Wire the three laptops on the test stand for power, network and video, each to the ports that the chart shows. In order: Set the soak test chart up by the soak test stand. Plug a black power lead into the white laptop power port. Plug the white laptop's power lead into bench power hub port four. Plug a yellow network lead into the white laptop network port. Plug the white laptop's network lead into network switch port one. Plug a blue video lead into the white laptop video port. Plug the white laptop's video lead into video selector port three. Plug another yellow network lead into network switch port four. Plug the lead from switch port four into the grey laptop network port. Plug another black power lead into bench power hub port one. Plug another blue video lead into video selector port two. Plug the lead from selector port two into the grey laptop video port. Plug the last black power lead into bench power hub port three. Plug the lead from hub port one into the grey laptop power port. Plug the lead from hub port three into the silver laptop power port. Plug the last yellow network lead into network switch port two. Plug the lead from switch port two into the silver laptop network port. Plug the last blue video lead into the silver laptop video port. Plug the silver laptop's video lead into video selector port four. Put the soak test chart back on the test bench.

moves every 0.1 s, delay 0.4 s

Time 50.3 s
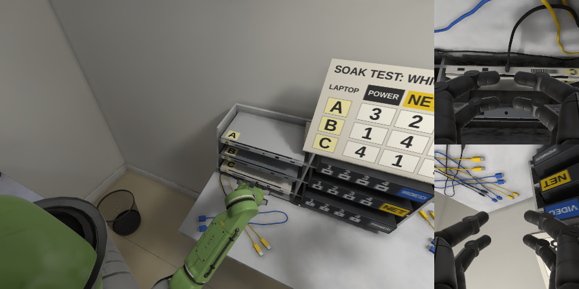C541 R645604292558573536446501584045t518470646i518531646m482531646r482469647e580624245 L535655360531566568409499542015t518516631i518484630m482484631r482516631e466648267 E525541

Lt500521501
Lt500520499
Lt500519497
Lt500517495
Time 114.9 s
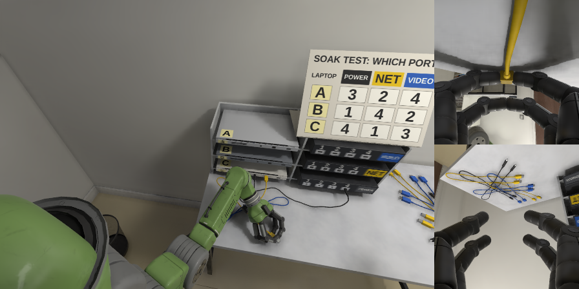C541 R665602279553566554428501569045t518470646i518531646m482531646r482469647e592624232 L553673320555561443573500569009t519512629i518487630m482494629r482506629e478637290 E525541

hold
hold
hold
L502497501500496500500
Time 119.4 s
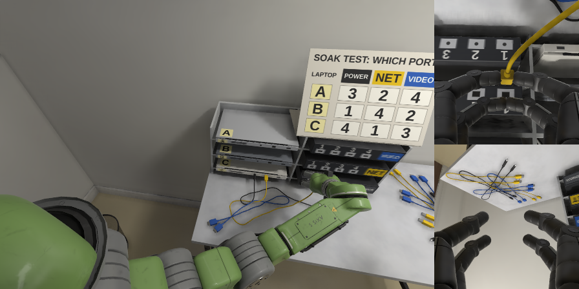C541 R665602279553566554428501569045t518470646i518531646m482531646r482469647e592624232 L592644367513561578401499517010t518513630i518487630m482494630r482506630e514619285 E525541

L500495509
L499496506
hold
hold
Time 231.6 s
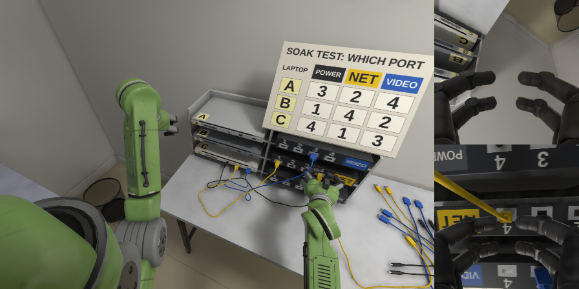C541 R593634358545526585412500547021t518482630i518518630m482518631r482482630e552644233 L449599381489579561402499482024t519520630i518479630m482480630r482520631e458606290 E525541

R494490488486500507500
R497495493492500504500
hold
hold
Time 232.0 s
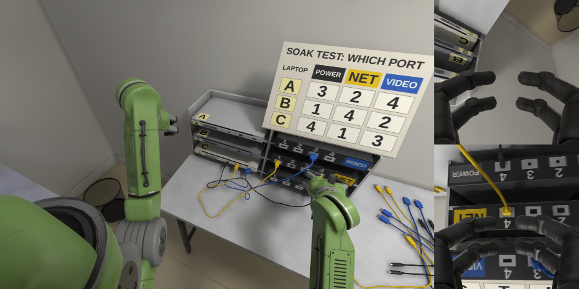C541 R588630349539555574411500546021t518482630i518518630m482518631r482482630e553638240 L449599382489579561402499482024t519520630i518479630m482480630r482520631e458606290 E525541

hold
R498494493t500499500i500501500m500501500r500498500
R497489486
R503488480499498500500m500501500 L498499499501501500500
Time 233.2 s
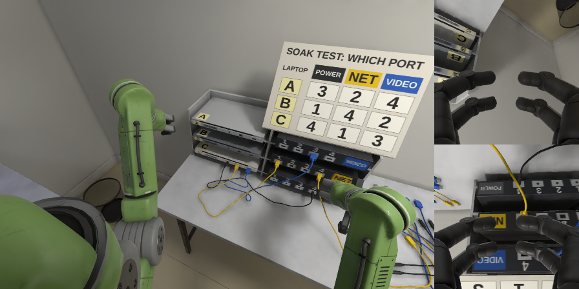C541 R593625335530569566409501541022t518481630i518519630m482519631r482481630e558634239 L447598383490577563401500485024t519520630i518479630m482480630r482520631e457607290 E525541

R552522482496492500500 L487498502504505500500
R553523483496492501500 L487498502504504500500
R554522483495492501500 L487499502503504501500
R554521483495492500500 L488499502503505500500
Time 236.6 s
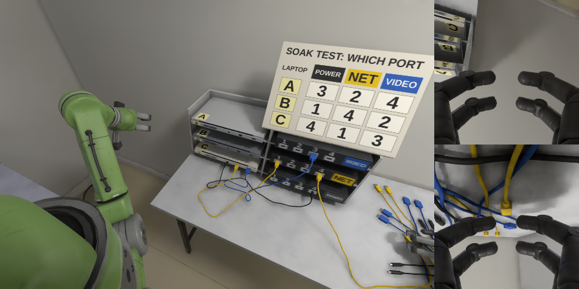C541 R668666318497566575400500496022t518481630i518519630m482519631r482480630e599627240 L429596388506566575400500508024t519520630i518479630m482480630r482520631e444613294 E525541

hold
hold
Rt501499502
hold
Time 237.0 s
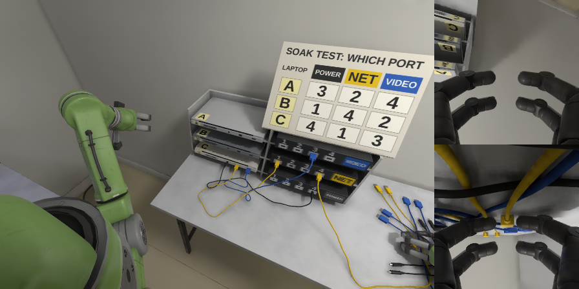C541 R668670319497561579400500496022t518481630i518519630m482519631r482480630e599629239 L429596388506566575400500508024t519520630i518479630m482480630r482520631e444613294 E525541

hold
hold
R498505500t500502501i500497500m500497500r500502500
R498505501t500504501i500495500m500495500r500505500 L500499499
Rm500495500
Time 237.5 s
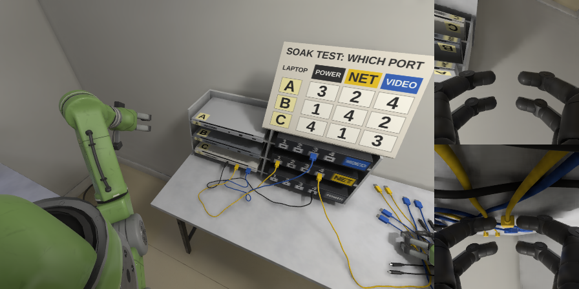C541 R668670319498561579400502496022t519481630i518519630m482519631r482480630e599629239 L429596388506566575400500508024t519520630i518479630m482480630r482520631e445613294 E525541

Rt500499500i500495500m500495500r500505500
Rt500498500i500495500m500495500r500505500
Ri500495500m500495500r500505500
R497504500501500501500i500495500m500495500r500505500
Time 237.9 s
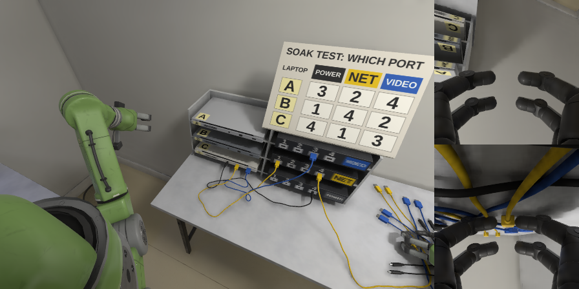C541 R668670319498562579400502496018t519483630i518517630m482517631r482482630e599629239 L429596388506566575400500508024t519520630i518479630m482480630r482520631e445613294 E525541

R498504500i500501500m500495500r500505500
Rm500495500r500505500
Rm500495500r500505500
Rm500494500r500505500
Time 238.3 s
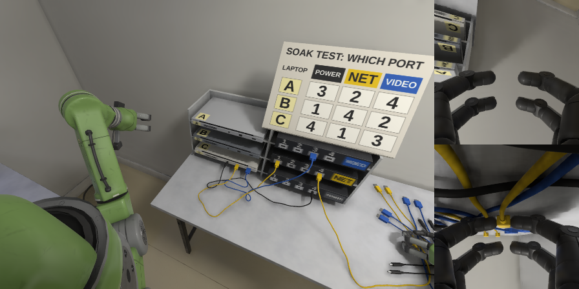C541 R668670320498562579400502496014t519482629i518511631m482511631r482488630e599629240 L429596388506566575400500508024t519520630i518479630m482480630r482520631e445613294 E525541

Rm500494499r500506499
Rr500507499
Rt500507499i500492496m500490493r500510493
R498501500t500512496i500484491m500483487r500517487
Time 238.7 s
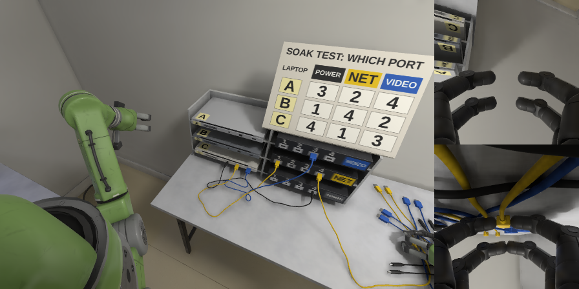C541 R668670320498561579400502496014t519482629i518512631m482506632r482493632e598629239 L429596388506566575400500508024t519520630i518479630m482480630r482520631e445613294 E525541

R498498500t500516493i500480487m500477481r500522482
R497493500
R497488500500500501500i500480487m500478483r500521484
R498485499m500477483
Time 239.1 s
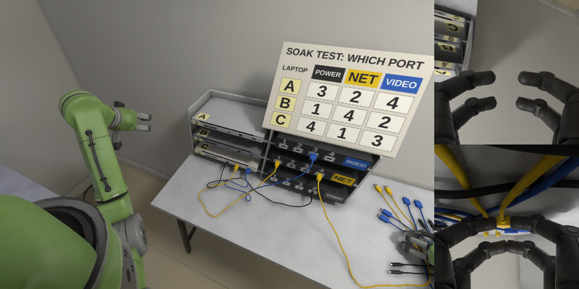C541 R668670320498561579400502496013t519483629i518511630m482505633r482494633e598629239 L429596388506566575400500508024t519520630i518479630m482480630r482520631e445613294 E525541

R499485499
R500491499
hold
hold
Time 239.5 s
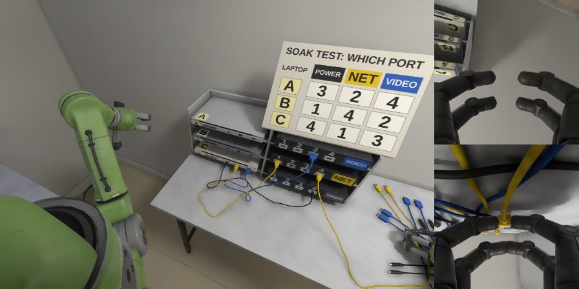C541 R667667319498561579400501496009t519486630i518511631m482505631r482495631e598629239 L429596388506566575400500508024t519520630i518479630m482480630r482520631e444613293 E525541

hold
R492495501
R483490503500501500500
R471484506500503500500
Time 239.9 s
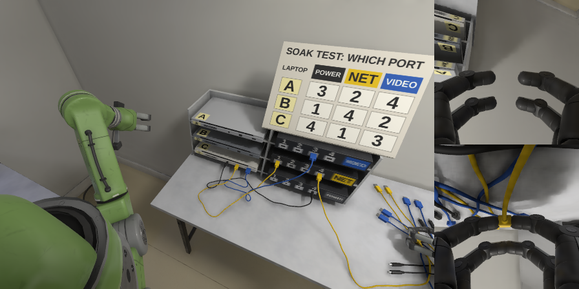C541 R667664319497561579400501496009t519486630i518511631m482504631r482495631e598628239 L429596388506566575400500508024t519520630i518479630m482480630r482520631e444613294 E525541

R461479508500504500500
R454476511500504500500
R452474511500504500500
R452473510500504501500
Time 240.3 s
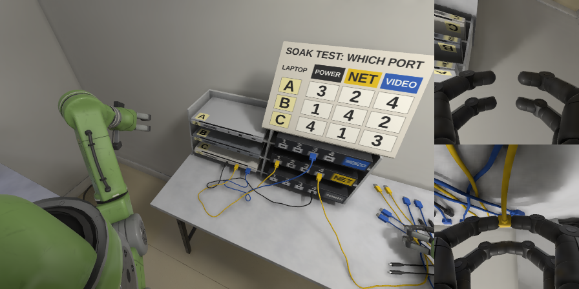C541 R663662320499561579400501498009t519486630i518511631m482504631r482495631e595630239 L429596388506566575400500508024t519520630i518479630m482480630r482520631e444613294 E525541

R452473509500504501500
R452474509500504501500
R451475510500504500500
R451475510500504500500
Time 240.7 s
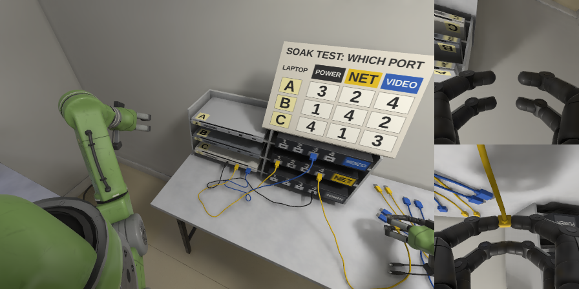C541 R647653324504562579400501504009t519486630i518511631m482504631r482495631e581636237 L429596388506566575400500508024t519520630i518479630m482480630r482520631e445613294 E525541

R452474510500504501500
R453474510500504501500
R454476511500503500500
R454482515500502500500
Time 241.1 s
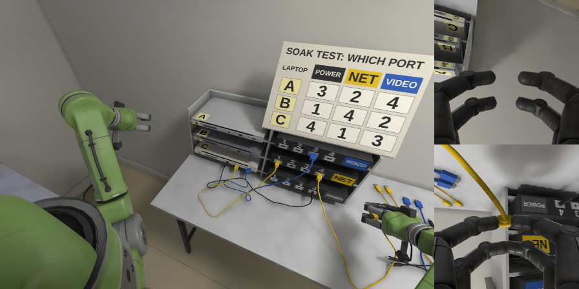C541 R623640329510562578401501512009t519486630i518511631m482504631r482495631e569638235 L429596388506566575400500508024t519520630i518479630m482480630r482520631e445613294 E525541

R454489519500501501500
R455499525500499501500
R456508530500498500500
R456512532500497500500
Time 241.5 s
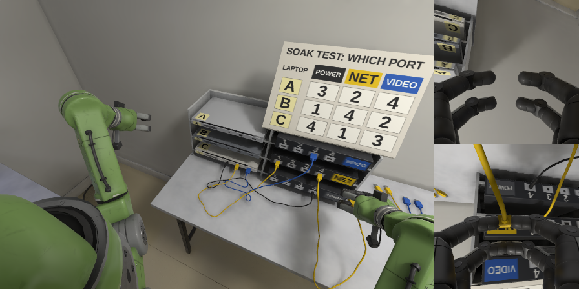C541 R606631333514562577402501517009t519486630i518511631m482504631r482495631e561637234 L429596388506566575400500508024t519520630i518479630m482480630r482520631e445613294 E525541

R455511530
R454507526
R452504521500502500500
R450501516500504500500
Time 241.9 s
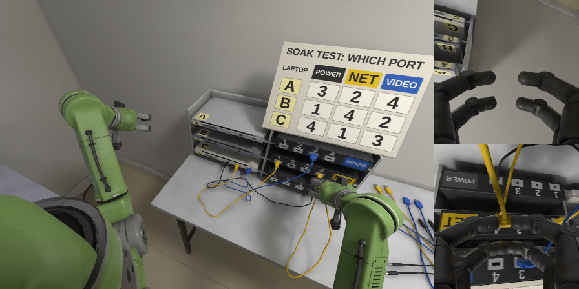C541 R584631346514563577402501517009t519486630i518511631m482504631r482495631e557636238 L429596388506566575400500508024t519520630i518479630m482480630r482520631e445613294 E525541

R448499513500506501500
R447500513500506501500
R448501515500506500500
R449501515500506500500
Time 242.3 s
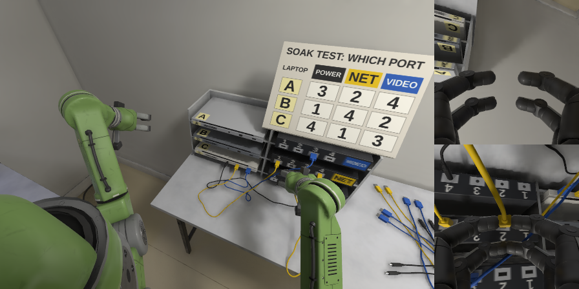C541 R564634357515563576402501518009t519486630i518511631m482504631r482495631e552636244 L429596388506566575400500508024t519520630i518479630m482480630r482520631e445613293 E525541

R449501513500506501500
R448501512500506501500
R449502512500506500500
R458504516501506500500
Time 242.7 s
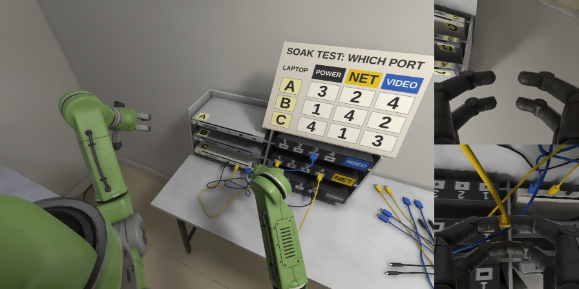C541 R542634364522563574404501528009t519486630i518511631m482504631r482495631e543633251 L429596388506566575400500508024t519520630i518479630m482480630r482520631e445613294 E525541

R469508521501505500500
R488513528501502500500
R503516532502500500500
R511514528502500500500
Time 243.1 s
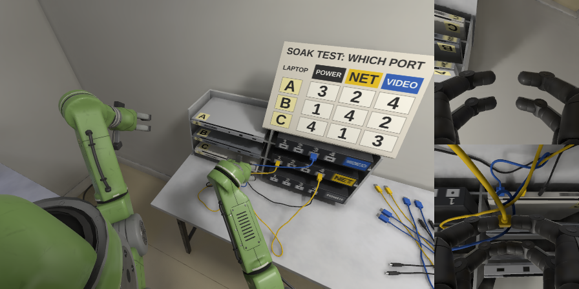C541 R520636370529563572407501537009t519486630i518511631m482504631r482495631e532627259 L429596388506566575400500508024t519520630i518479630m482480630r482520631e445613293 E525541

R510510519502500500500
R507504508
R503501501
hold
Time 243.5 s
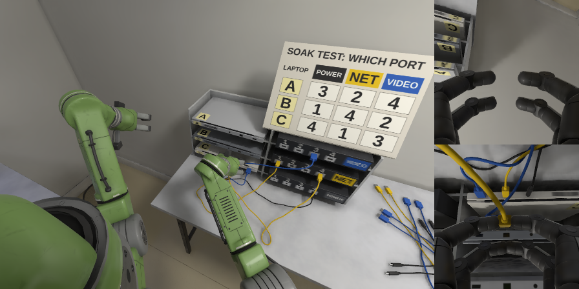C541 R516642382533562571409501541009t519486630i518511631m482504631r482495631e526622268 L429596388506566575400500508024t519520630i518479630m482480630r482520631e445613293 E525541

hold
hold
hold
R502499499
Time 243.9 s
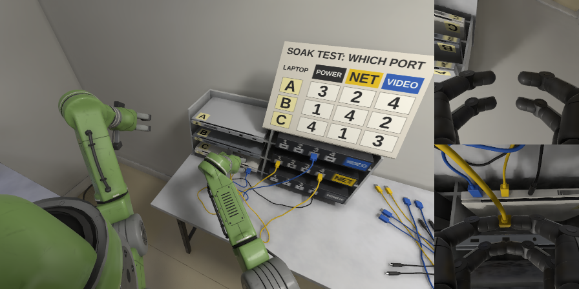C541 R518644386533561572409501541009t519486630i518511631m482504631r482495631e527620271 L429596388506566575400500508024t519520630i518479630m482480630r482520631e445613293 E525541

R502499499
hold
hold
R502497501502500499500
R503495504504500499500
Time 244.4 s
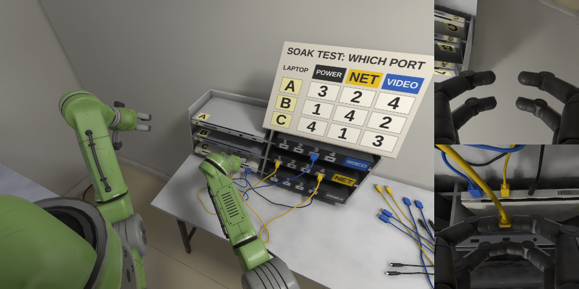C541 R518644386533561572409501541009t519486630i518511631m482504631r482495631e527621271 L429596388506566575400500508024t519520630i518479630m482480630r482520631e445613293 E525541

R504494507504500499500
R505494508503500499500
R504494507
R503496504
hold
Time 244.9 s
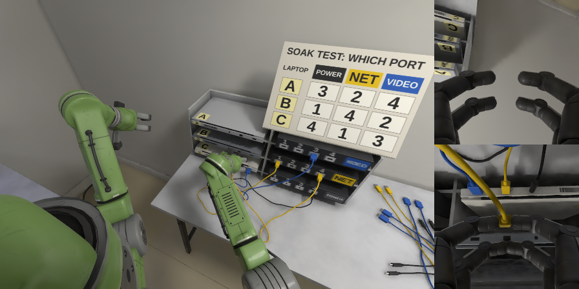C541 R519643387533559574409500541009t519486630i518511631m482504631r482495631e527621271 L429596388506566575400500508024t519520630i518479630m482480630r482520631e445613293 E525541

hold
hold
hold
hold
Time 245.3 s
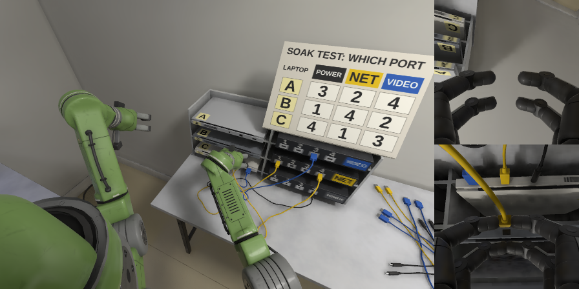C541 R520641391534557575409500541009t519486630i518511631m482504631r482495631e527619273 L429596388506566575400500508024t519520630i518479630m482480630r482520631e445613293 E525541

R500499498
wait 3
R500495500
R501491502501501500500
R502491502
R502495501
R502497501
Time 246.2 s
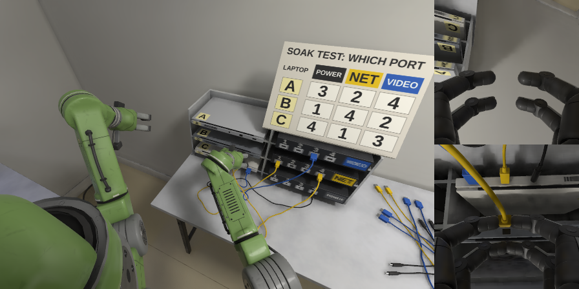C541 R520641390534557575409500541009t519486630i518511631m482504631r482495631e527619273 L429596388506566575400500508024t519520630i518479630m482480630r482520631e445613293 E525541

R502498502
R502498503
R502499503
Re501506503
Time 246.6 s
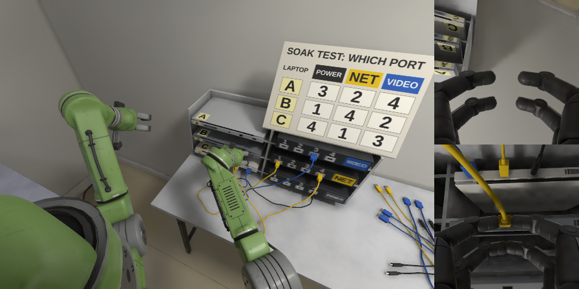C541 R521638392534556575409500541009t519486630i518511631m482504631r482495631e527618274 L429596388506566575400500508024t519520630i518479630m482480630r482520631e445613293 E525541

hold
hold
hold
R501498499t500518489i500473480m500472477r500527478
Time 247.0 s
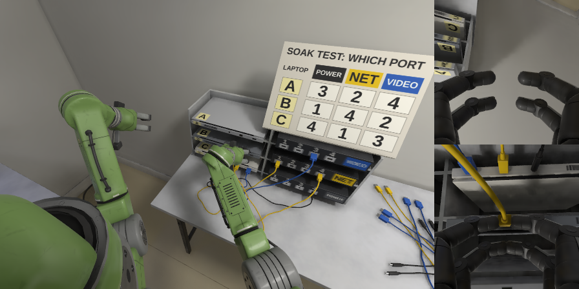C541 R521638393534556575409500541009t519486630i518511631m482504631r482495631e527617275 L429596388506566575400500508024t519520630i518479630m482480630r482520631e445613293 E525541

Rt500519487i500472478m500471475r500528476
R502498501
R503499503t499519487r500529476
R504499503
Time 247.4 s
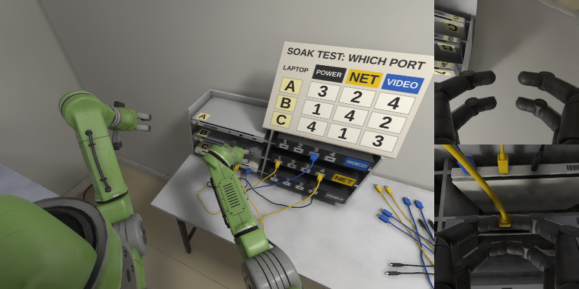C541 R521638393534556575409500541009t519486630i518511631m482504631r482495631e527618276 L429596388506566575400500508024t519520630i518479630m482480630r482520631e445613293 E525541

R504499504
R504497505
R504497506
R504498507
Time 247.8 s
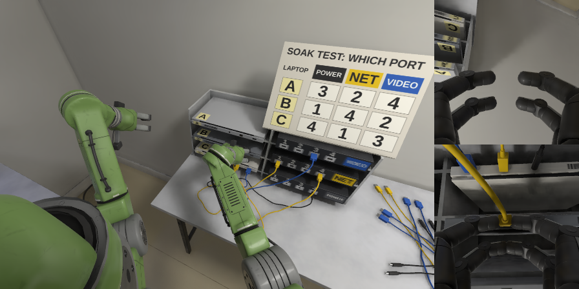C541 R522638394534556575409500541009t518486630i518512631m482504631r482495631e527617276 L429596388506566575400500508024t519520630i518479630m482480630r482520631e445613293 E525541

R503499507
R504499507
R505499507
R506499506
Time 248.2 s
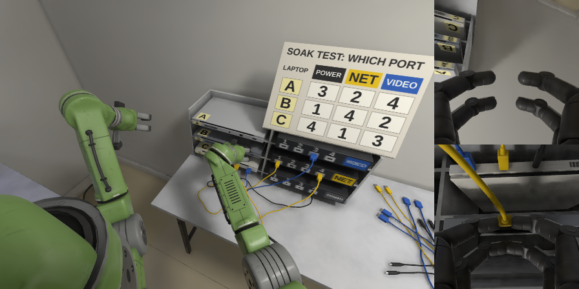C541 R522638396534556575409500541010t517486630i518512631m482504631r482495631e527616278 L429596388506566575400500508024t519520630i518479630m482480630r482520631e445613294 E525541

R507498506
R506498506
R505497505
R503497501
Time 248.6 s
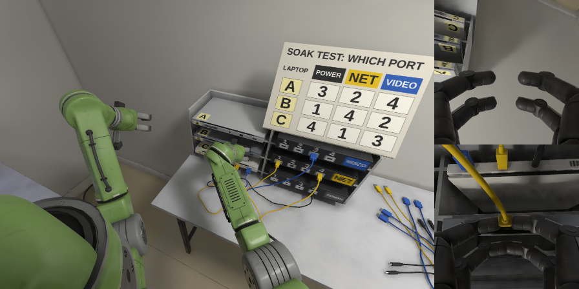C541 R523638397534557575409500542010t517486629i518512631m482504631r482495631e528616279 L429596388506566575400500508024t519520630i518479630m482480630r482520631e446613294 E525541

R502498499
R502498499
hold
hold
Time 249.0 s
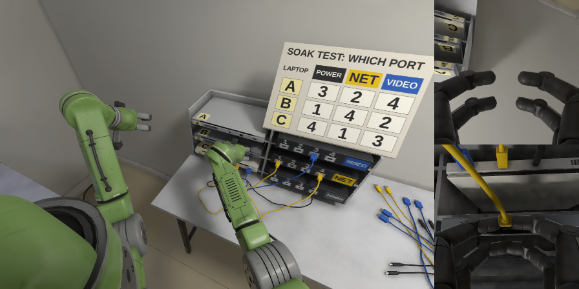C541 R523638397534557575409500541010t517486630i518512631m482504631r482495631e528615279 L429596388506566575400500508024t519520630i518479630m482480630r482520631e446613294 E525541

R502498499
hold
hold
R502499499
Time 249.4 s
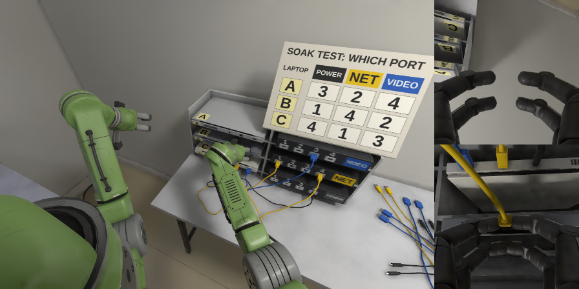C541 R523638396534556575409500541010t517486630i518512631m482504631r482495631e528616278 L429596388506566575400500508024t519520630i518479630m482480630r482520631e445613293 E525541

R502500499
R502500500
R503500502
R503499503
R504498504
R504499505
R504500506
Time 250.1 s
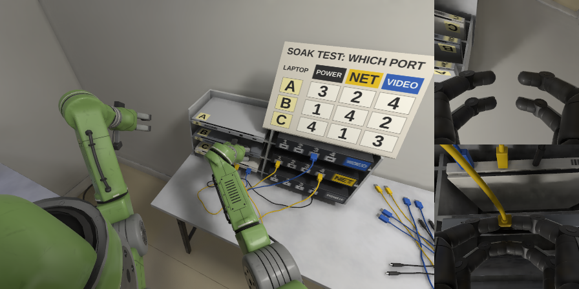C541 R523638396534556575409500541010t517486630i518512631m482504631r482495631e528616278 L429596388506566575400500508024t519520630i518479630m482480630r482520631e445613293 E525541

R504500506
R505501506
R506500506
hold
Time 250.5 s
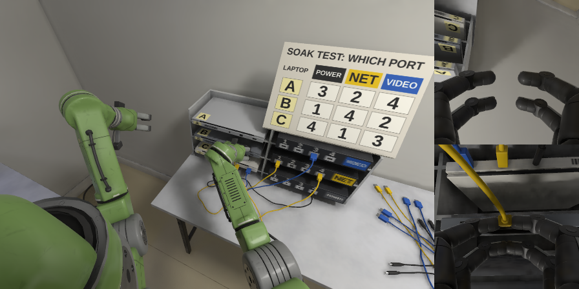C541 R523638397534556575409500541010t517486630i518512631m482504631r482495631e528615279 L429596388506566575400500508024t519520630i518479630m482480630r482520631e446613294 E525541

R506499507
hold
R504498504
R503499501
